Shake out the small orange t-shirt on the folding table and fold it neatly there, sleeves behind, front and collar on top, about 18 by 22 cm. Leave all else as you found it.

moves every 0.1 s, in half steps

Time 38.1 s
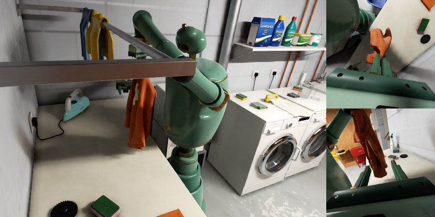C525 R457613534519510402402501481058e469605656 L478572494500600500436500423006e519548441

R507496468500514500500 L492498494500478500500
R509496466500514500500 L489498494500480500500
R507498465499514501503 L489498494500480500500
R507496465499514501500 L490500496500478500500
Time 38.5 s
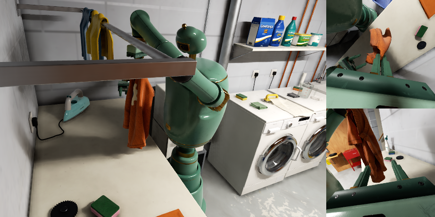C525 R459612526509509401400501492060e465605652 L476572492500600500449500414006e518548441

R507494468500514500495 L492500497501480501500
R506496472500514500500e461440469 L492500497501482501500
R503500483e476464479 L496498499500488500500
R500502494503504500500e490484490 L500498500500494500500
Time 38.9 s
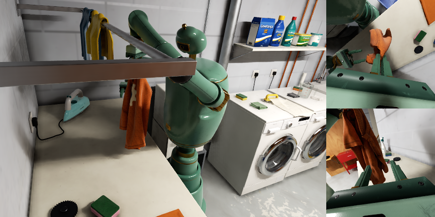C525 R460612520500509400400501500055e457595646 L474572491500600500461500408006e517548441

Re497492497
R501500501
hold
hold
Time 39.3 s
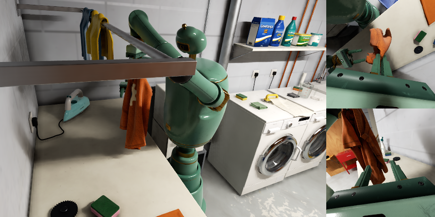C525 R460612520499509400400501501055e457594646 L474572491499600501462500408006e517549441

L500500500
hold
hold
hold
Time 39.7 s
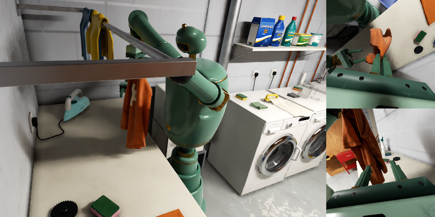C525 R460612520499509400400501501055e457594646 L474572491500600501462500408006e517549441

hold
hold
hold
hold
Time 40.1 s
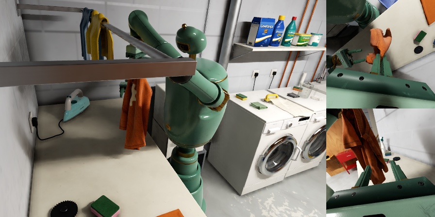C525 R460612520499509400400501501055e457594646 L474572491500600501462500408006e517549441

hold
hold
hold
hold
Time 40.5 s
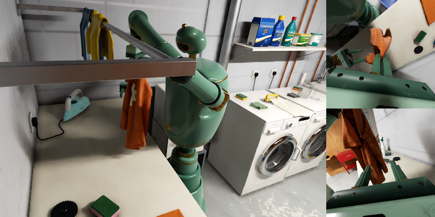C525 R460612520499509400400501501055e457594646 L474572491500600501462500408006e517549441

hold
hold
hold
hold
R501500496500500500494
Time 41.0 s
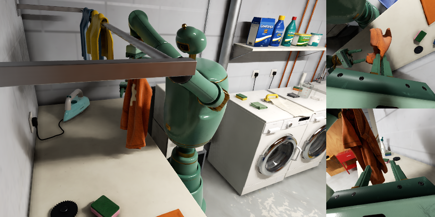C525 R460612520499509400400501501055e457594646 L474572491500600501462500408006e517549441

R507498476
R510498453500500500487
R512500443
R510500445
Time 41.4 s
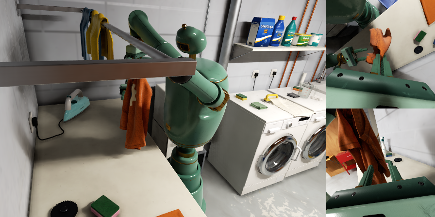C525 R462612510500509400400501500042e450592636 L473572491500600501462500408006e517549441

R506500449
R503502455
R502502456
R502500456
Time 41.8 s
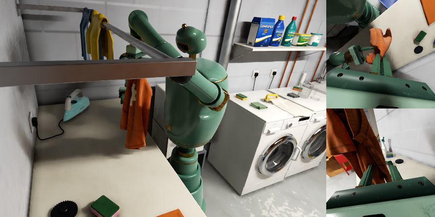C525 R463612501500509400400501501042e443590623 L474572491499600501462500408006e517549441

R502500456
R502502462
R500500477
hold
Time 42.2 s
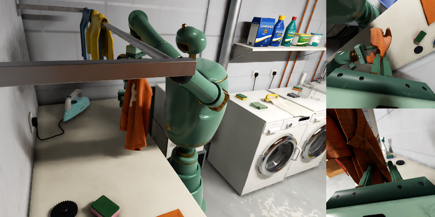C525 R463612493499509400400501501042e441590614 L473572491500600501462500408006e517549441

hold
R501500501
hold
hold
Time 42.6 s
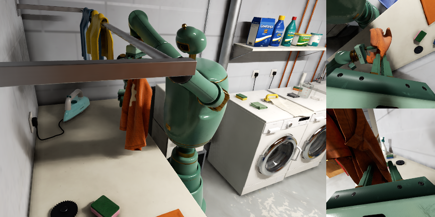C525 R463612493499509400400501501042e441590614 L474572491500600501462500408006e517549441

hold
R500500500
hold
hold
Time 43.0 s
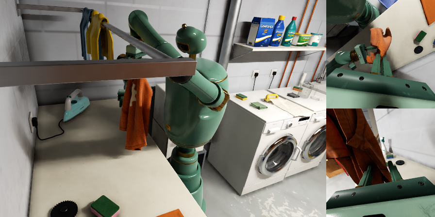C525 R462612493499509400400501501042e441590614 L474572491500600501462500408006e517549441

hold
hold
hold
hold
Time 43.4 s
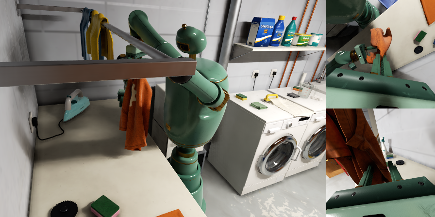C525 R462612493499509400400501501042e441590614 L474572491500600501462500408006e517549441

hold
hold
hold
hold
hold
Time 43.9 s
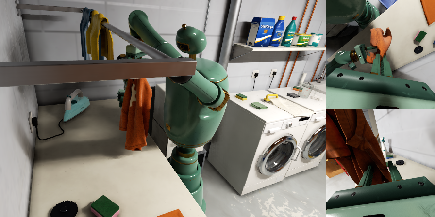C525 R462612493499509400400501501042e441590614 L474572491500600501462500408006e517549441

hold
hold
hold
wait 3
R497498500500500500493
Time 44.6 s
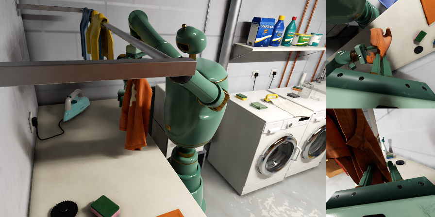C525 R462612493499509400400501501042e441590614 L474572491500600501462500408006e517549441

R493498499500500500486
R492496497
R493496499
hold
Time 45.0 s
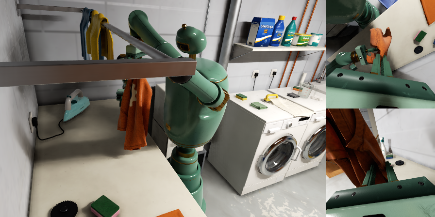C525 R461612492499509400400501501028e441590614 L473572491500600501462500408006e517549441

hold
R500498500500500500490
hold
hold
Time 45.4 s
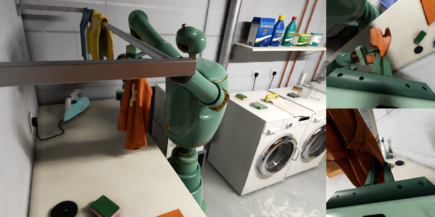C525 R460612492499509400400501501018e441590614 L474572491500600501462500408006e517549441

hold
R503500500500500500491
hold
hold
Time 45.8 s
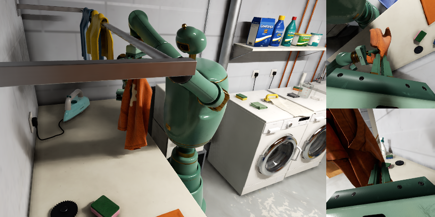C525 R461612492499509400400501501008e441590614 L474572491500600501462500408006e517549441

hold
R500498500499500501495
hold
hold
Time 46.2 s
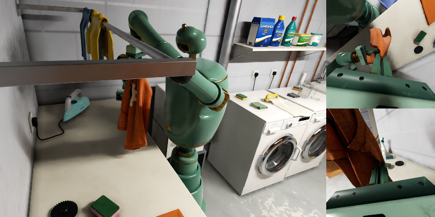C525 R460612492499509400400501501003e441590614 L474572491500600501462500408006e517549441

hold
R501500501
hold
hold
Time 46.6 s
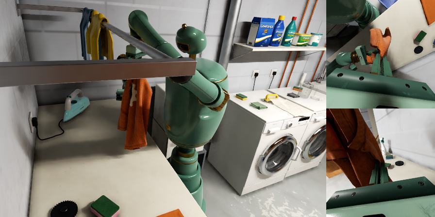C525 R460612492499509400400501501003e441591614 L474572491500600501462500408006e517549441

hold
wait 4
R500500514510496501500 L504502501500506500500
R498502530520494503500 L508506500499514499500
R498500538524492504500 L510508501499516499500
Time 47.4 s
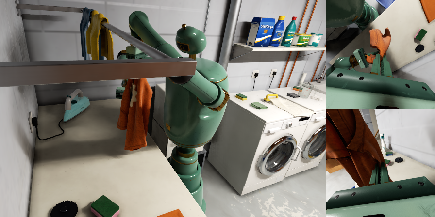C525 R460612496502518402400499498003e442585617 L474573491500600500455500410006e517549441

R498498538525490506500 L511508503500516500500
R494496540525490506500 L510506501500516500500
R496492541524492504500 L508506500500516500500
R497488542524492504500 L507506501500516500500
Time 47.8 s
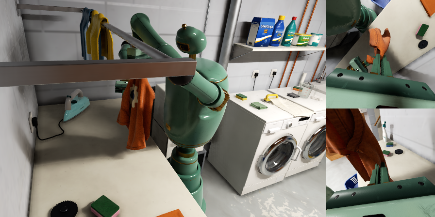C525 R459611505507535407400496491003e447568623 L476575492500600500445500417006e518550440

R498486544523490506500 L508508503500516500500
R500484542523490506500 L510508501500516500500
R498482541525492506500 L510506501500516500500
R501478538525492506500 L511506503500516500500
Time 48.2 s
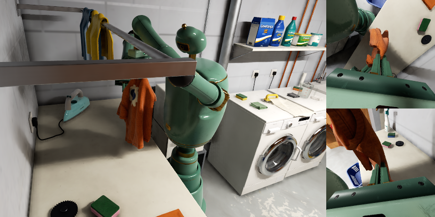C525 R459607514512550414402495483003e456552627 L478576492500600500435500424006e518551438

R504472538524492504500 L511508503500516500500
R504470538524490504500 L508508503500516500500
R504468538525490506500e545456509 L508508503499516499500
R507468535525492506500e540468509 L510508501499516499500
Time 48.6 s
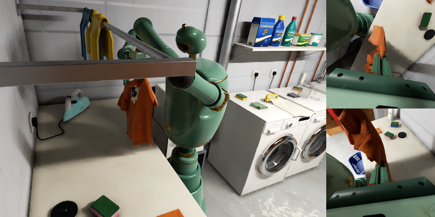C525 R460601523515565425403495476003e467541629 L480579493500600500426500432006e518552437

R510468533524492504500e534474506 L510506501500516500500
R511468528524490504500e525478500 L510506501500516500500
R510466524525490506500e520480497 L507508501500516500500
R510466521525492506500e516482493 L507508501500516500500
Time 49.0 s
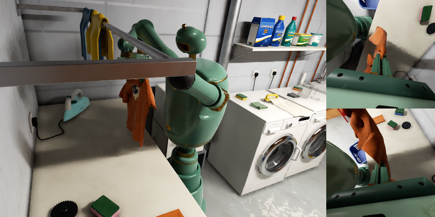C525 R462594529516578439405496469003e473536630 L482580493500600500419500442006e518553436

R511468520523492506500e511484492 L508508500500516500500
R514470517523490506500e507486487 L510508501500516500500
R515472516524490504500e504488482 L510508501500516500500
R515474513524490504500e502488479 L510508501499516499500
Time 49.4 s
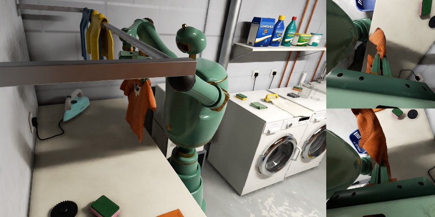C525 R465587532517587455407498462003e475533628 L484582494500600500412500452006e519554435

R513476510521492504500e499488479 L508506500499514499500
R508486506513496501500 L506502500500510500500
hold
R501500501
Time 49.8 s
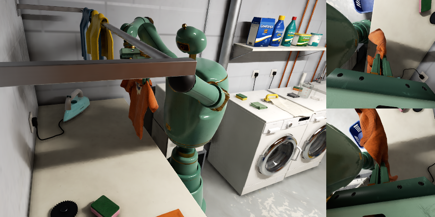C525 R466585533517591462408500460003e475531625 L485583494500600500409500457006e519555435

L500500500
hold
hold
hold
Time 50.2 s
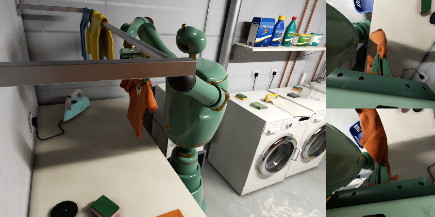C525 R466585533517591462408500460003e475531625 L485583494500600500410500457006e519555435

hold
hold
hold
hold
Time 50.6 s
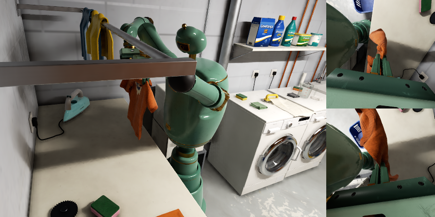C525 R466585533517591462408500460003e475531625 L485583494500600500410500457006e519555435

hold
hold
hold
hold
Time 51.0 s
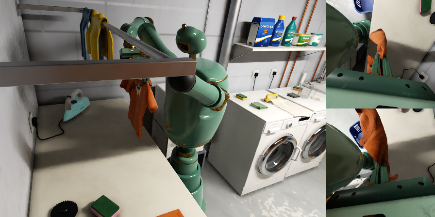C525 R466585533517591462408500460003e475531625 L485583494500600500410500457006e519555435

hold
hold
hold
hold
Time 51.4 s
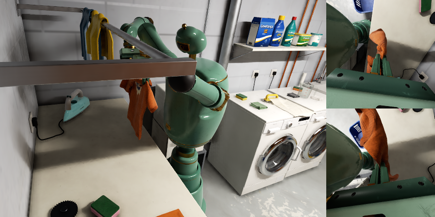C525 R466585533517591462408500460003e475531625 L485583494500600500410500457006e519555435

hold
hold
hold
hold
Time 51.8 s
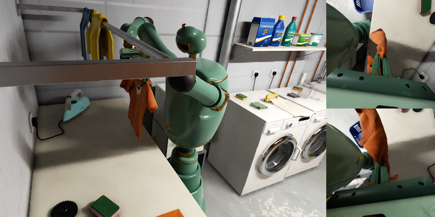C525 R466585533517591462408500460003e475531625 L485583494500600500410500457006e519555435

hold
hold
hold
hold
hold
